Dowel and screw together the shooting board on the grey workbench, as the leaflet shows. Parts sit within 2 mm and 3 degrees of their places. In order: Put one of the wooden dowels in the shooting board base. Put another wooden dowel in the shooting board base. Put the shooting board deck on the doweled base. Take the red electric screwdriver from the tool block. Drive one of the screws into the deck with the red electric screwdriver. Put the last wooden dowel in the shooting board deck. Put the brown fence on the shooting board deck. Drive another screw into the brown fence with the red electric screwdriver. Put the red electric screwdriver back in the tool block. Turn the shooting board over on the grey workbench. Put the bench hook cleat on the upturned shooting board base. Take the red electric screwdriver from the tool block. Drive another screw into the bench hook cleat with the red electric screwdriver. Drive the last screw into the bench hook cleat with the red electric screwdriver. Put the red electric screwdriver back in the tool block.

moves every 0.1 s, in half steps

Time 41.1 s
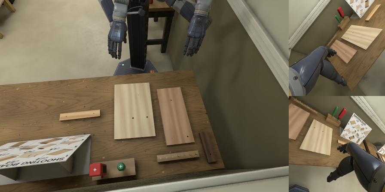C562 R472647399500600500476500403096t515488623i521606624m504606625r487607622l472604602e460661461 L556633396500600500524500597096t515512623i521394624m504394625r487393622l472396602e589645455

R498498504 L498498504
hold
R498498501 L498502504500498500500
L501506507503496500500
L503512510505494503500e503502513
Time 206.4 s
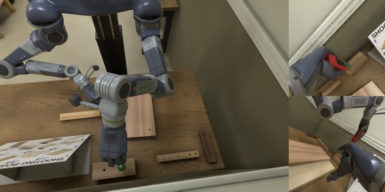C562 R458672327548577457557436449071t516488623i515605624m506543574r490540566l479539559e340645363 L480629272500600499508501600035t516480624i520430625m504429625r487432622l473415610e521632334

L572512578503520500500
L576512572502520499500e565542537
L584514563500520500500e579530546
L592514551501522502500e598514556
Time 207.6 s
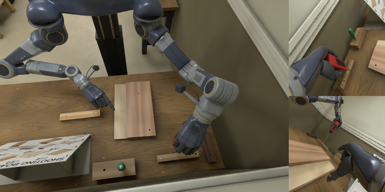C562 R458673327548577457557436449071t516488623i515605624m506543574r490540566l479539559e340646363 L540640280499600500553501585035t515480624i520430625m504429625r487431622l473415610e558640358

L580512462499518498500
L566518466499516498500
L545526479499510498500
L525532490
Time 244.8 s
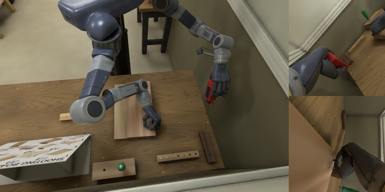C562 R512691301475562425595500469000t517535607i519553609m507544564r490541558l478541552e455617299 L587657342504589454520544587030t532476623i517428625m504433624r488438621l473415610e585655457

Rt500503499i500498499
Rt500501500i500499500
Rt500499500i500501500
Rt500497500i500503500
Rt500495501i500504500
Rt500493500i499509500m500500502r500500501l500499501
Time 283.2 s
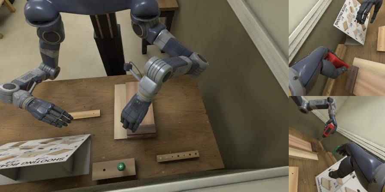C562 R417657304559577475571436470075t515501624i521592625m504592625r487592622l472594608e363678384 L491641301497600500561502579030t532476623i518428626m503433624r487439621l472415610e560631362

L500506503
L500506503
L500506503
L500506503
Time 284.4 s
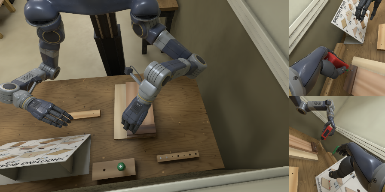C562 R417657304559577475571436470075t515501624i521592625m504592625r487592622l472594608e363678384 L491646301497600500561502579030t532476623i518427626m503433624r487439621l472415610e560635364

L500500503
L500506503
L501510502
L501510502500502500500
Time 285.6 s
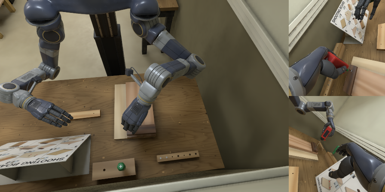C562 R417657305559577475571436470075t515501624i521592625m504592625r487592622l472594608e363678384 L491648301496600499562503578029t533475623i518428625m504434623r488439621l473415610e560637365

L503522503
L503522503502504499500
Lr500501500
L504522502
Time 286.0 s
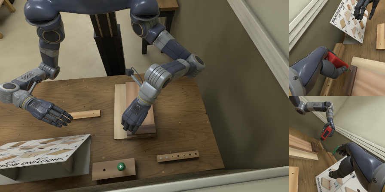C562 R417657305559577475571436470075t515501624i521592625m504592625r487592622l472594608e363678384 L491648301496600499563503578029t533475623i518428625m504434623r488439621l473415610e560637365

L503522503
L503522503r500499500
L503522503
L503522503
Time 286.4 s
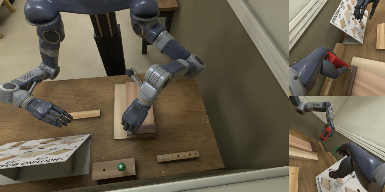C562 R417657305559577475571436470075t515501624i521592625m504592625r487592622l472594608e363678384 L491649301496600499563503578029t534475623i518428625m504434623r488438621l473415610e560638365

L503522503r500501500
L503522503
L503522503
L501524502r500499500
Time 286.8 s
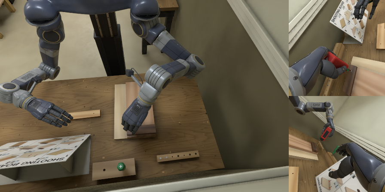C562 R417657305559577475571436470075t515501624i521592625m504592625r487592622l472594608e363678384 L491649301496600499563503578029t534475623i518428625m504434623r488439621l473415610e560638365

hold
L503522503502504496500
Lr500501500
L503522503r500503499
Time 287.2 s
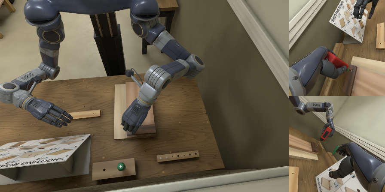C562 R417657304559577475571436470075t515501624i521592625m504592625r487592622l472594608e363678384 L491650301496600500563503577029t534475623i518428625m504434623r488439621l473415610e560638365

L503524503
Lr500499500
hold
hold
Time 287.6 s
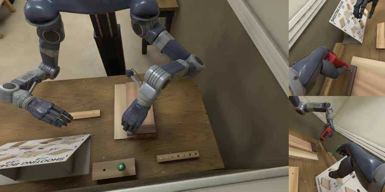C562 R417657305559577475571436470075t515501624i521592625m504592625r487592622l472594608e363678384 L491650301496600499563503577029t534475623i517428625m504434623r488439620l473415610e560638365

L504524502r500501500
hold
hold
L503524503502504499500r500499500
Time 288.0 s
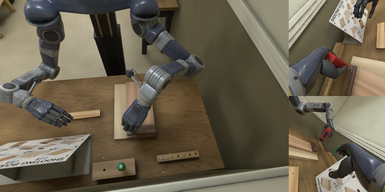C562 R417657305559577475571436470075t515501624i521592625m504592625r487592622l472594608e363678384 L491650301496600499563503577029t534475622i517428625m504434623r488440620l473415610e560639365

hold
hold
Lr500501500
L501498502500500500500
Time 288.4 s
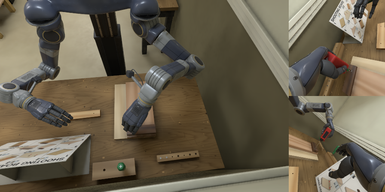C562 R417657305559577475571436470075t515501624i521592625m504592625r487592622l472594608e363678384 L491650301496600500563503578029t535475622i517428625m503434623r488439620l473415610e560639366

hold
Lr500499500
hold
hold
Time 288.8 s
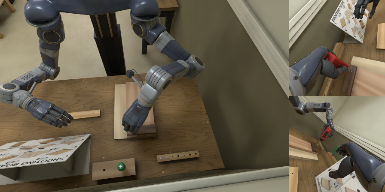C562 R417657304559577475571436470075t515501624i521592625m504592625r487592622l472594608e363678384 L491650300495600500563503578029t534475623i517428625m504434624r488439620l473415610e560639365

L498486501t490460482r500501500
L498470501r500503500
L498456501
L497452500i502528491m501511496r500501500
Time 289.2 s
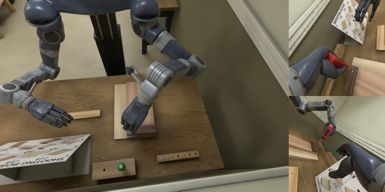C562 R417657304559577475571436470075t515501624i521592625m504592625r487592622l472594608e363678384 L491643300496600500563503577030t532476623i518427625m504433624r488439621l473415610e560636363

L490452488500492500500t493459482r500497501
L477458472500484500500e485456463
L466474450500474500500e474458456
L459490435500466500500t494459482r500501499e461466449
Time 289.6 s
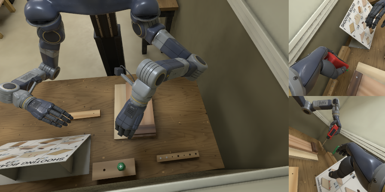C562 R417656304559577475571436470075t515501624i521592625m504592625r487592622l472594608e363678384 L486637291496600500551503586031t532476623i518427626m504433624r488436622l473415610e556627356

L454496432500464500500e452470449
L451496431498464501500e445470449
L451496431498464501500r500503499e438468450
L452496433498462501500e432470452
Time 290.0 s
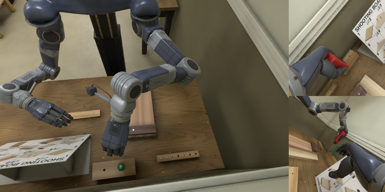C562 R417657304559577475571436470075t515501624i521592625m504592625r487592622l472594608e363678384 L475637275495600499525502597031t532476623i518427626m504433624r488438621l473415610e544620344

L454496432499462498500e427470456
L453496430499464498500t495459482r500501500e420470460
L455498430498464501500e413474463
L461502437498466501500t496459482r500499500e417478472
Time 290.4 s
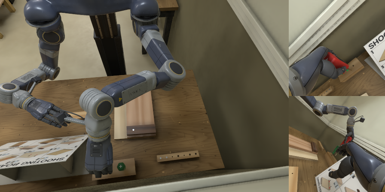C562 R417657304559577475571436470075t515501624i521592625m504592625r487592622l472594608e363678384 L465637260496600498498502600030t532476623i518427626m504433624r488439621l473415610e527613335

L471514456497476500500e436490483
L483524473497484500500e457502489
L494532487t495460482r500502499e481512495
L499530496
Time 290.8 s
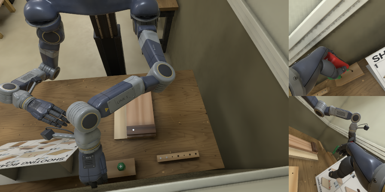C562 R417657304559577475571436470075t515501624i521592625m504592625r487592622l472594608e363678384 L461643254496600497488502599030t534475623i518427626m504433624r488439620l473415610e517613332

L501516502t495460482r500503499
hold
hold
Lt495460482r500499501
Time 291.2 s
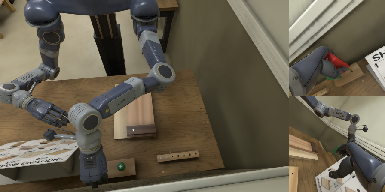C562 R417657304559577475571436470075t515501624i521592625m504592625r487592622l472594608e363679384 L461644253496600497488503599030t534475623i518428626m504433624r488440620l473415610e517614332

L501498502500498500500
hold
Lr500498501
L502498506500500497500
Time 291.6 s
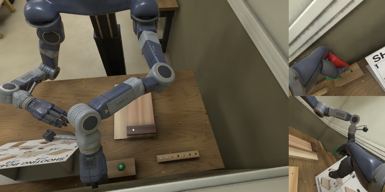C562 R417657304559577475571436470075t515501624i521592625m504592625r487592622l472594608e363679384 L461644253496600497487502599029t535475623i518428626m504434624r488439621l473415610e517614332

L502502506499500496500
L501502507499500496500
L501504504
L500508503
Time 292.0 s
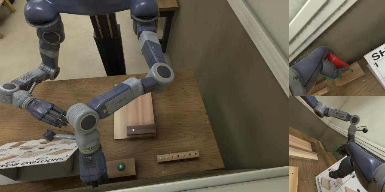C562 R417657304559577475571436470075t515501624i521592625m504592625r487592622l472594608e363679384 L461646254499600497487503599029t535475623i518428626m504434624r488438622l473415610e516615332

L503512503
L503512503
L503508503
hold
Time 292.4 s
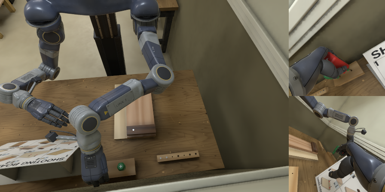C562 R417657304559577475571436470075t515501624i521592625m504592625r487592622l472594608e363679384 L461649254499600497487503599029t535475622i518428626m504434624r488438622l473415610e517616332

L503498503
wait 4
L503496503499500498500
hold
hold
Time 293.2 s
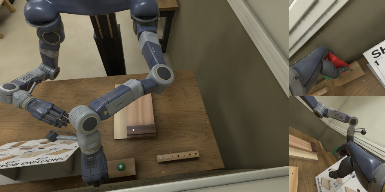C562 R417657304559577475571436470075t515501624i521592625m504592625r487592622l472594608e363679384 L461649254500600497487503599029t535475622i518428626m504434624r488438622l473415610e517617332

L503518503
L503540503
L501548502500502500500
L501542502t495461483r500499500
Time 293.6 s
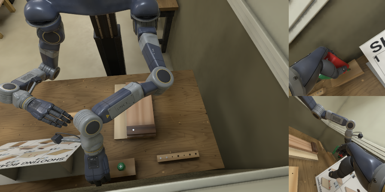C562 R417657304559577475571436470075t515501624i521592625m504592625r487592622l472594608e363679384 L461658254500600497488503599029t536475622i518428626m504434624r488438622l473415610e517621333

L501534504e503514503
L501526504e503510503
L501512504498500501500m500510496r500501499e501506502
hold
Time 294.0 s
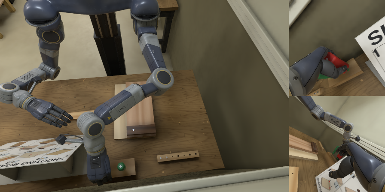C562 R417657304559577475571436470075t515501624i521592625m504592625r487592622l472594608e363678385 L461662254499600496488503599028t536475622i518428626m504434624r488438621l473415610e518623333

Lr500503499
hold
L501498502
Lr500499500
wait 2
Lr500501500
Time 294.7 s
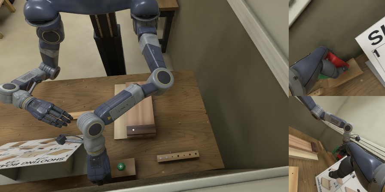C562 R417657304559577475571436470075t515501624i521592625m504592625r487592622l472594608e363678385 L461662254499600497488503599028t536475622i518428626m503435624r488439620l473415610e518623333

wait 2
Lr500499500
Lt495462484i501526492
Lt496481495i501513497m500504498r500499500
Lt500501500i501500500m500499500r500501500
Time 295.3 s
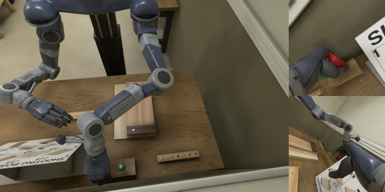C562 R417657304559577475571436470075t515501624i521592625m504592625r487592622l472594608e363678385 L461662254499600497488503599029t537475622i518428625m503434624r488439620l473415610e518623333

Lt500502500i501498500m500498500r500499500l500498500
Lt500503500i500497500m500497500r500497500l500497500
Lt500503500i500497500m500496500r500495500l500496499
Lt495509501i500492500m500491501r500488501l500492497
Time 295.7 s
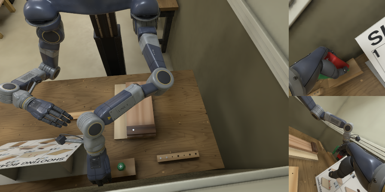C562 R417657304559577475571436470075t515501624i521592625m504592625r487592622l472594608e363678385 L461662254499600497488503599037t537479623i518424626m503430624r488435620l473412610e518623333

Lt486518501i502483499m500483501r500480501l500488495
Lt485522501i502478499m501477501r500474501l500487495
Lt485519501i502483500m501478501r500479501
Lt491511500i501493500r500484500l499493496
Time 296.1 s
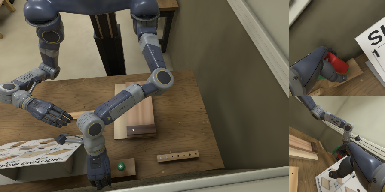C562 R417657304559577475571436470075t515501624i521592625m504592625r487592622l472594608e363678385 L461662254499600497488503599084t520502624i520401625m504405626r488408622l473401605e518623333

Lt494505500r500491500
Lt497501500
hold
Lt499500500l500498499
R503496503 L503486503t499500500l499500500
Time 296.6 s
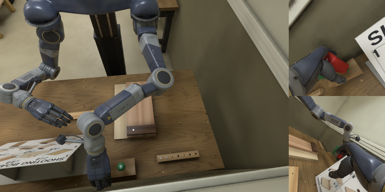C562 R417657304559577475571436470075t515501624i521592625m504592625r487592622l472594608e363678385 L461662254499600497488503599087t516505624i520402625m504402626r488402622l472399604e518623333

R503490503 L503468503l500502501
R500484503 L500448503
R500482503 L500434503
R503480503 L500424503
